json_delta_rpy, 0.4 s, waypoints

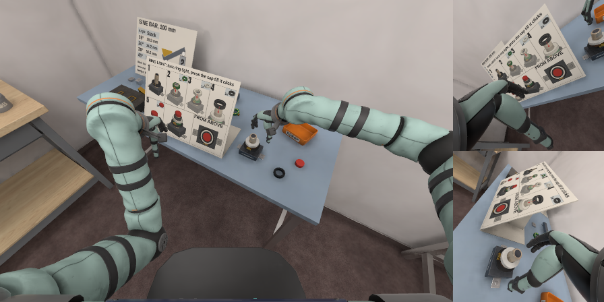R 525 -124 1002, -1 -1 -100, 87 50 -1, 68, tips 12 -1 104, 18 80 105, 3 79 105. L 432 193 1064, 0 0 -100, -100 0 0, 81, tips 13 10 103, 18 -89 104, 3 -90 105. Base. Head 0 50. Camera 91 -1 1463, 61 0 -79, 0 -100 0

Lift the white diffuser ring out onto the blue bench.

{"right": {"position": {"x": 23.3, "y": 22.3, "z": -42.4}, "rotation": {"roll": 0.2, "pitch": -0.4, "yaw": -5.4}, "index": {"index_x": 0.0, "index_y": 0.2, "index_z": 0.0}, "middle": {"middle_x": 0.0, "middle_y": 0.2, "middle_z": 0.0}}, "left": {"position": {"x": -0.1, "y": 0.6, "z": -0.1}, "rotation": {"roll": -0.1, "pitch": -0.1, "yaw": 0.0}}}
